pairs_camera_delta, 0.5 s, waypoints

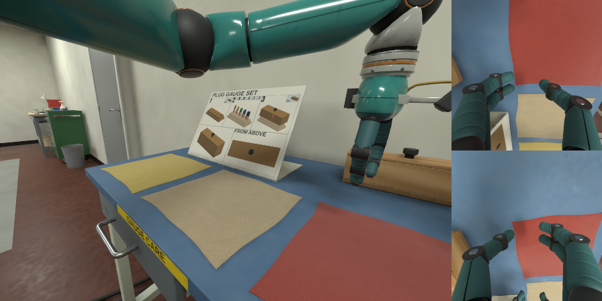R 375 63 154, 0 97 25, -72 17 -67, 40, tips 0 -29 146, 12 28 147, -12 28 147. L 228 34 298, -2 96 27, -70 18 -69, 41, tips 0 29 145, 12 -28 147, -12 -28 147. Base. Head 46 14. Camera 1065, 0 -97 -25

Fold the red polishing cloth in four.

R: position x=+1 y=+0 z=+0 rotation rx=+0.1 ry=+0.0 rz=+0.1 grip=+1 thumb thumb_x=+0 thumb_y=+0 thumb_z=+0 index index_x=+0 index_y=+0 index_z=+0 middle middle_x=+0 middle_y=+0 middle_z=+0 | L: position x=+1 y=+1 z=+0 rotation rx=+0.0 ry=+0.0 rz=+0.2 grip=+1 thumb thumb_x=+0 thumb_y=+0 thumb_z=+0 index index_x=+0 index_y=-1 index_z=+0 middle middle_x=+0 middle_y=+0 middle_z=+0 | base forward=-10 left=+5 turn_left=+4.2
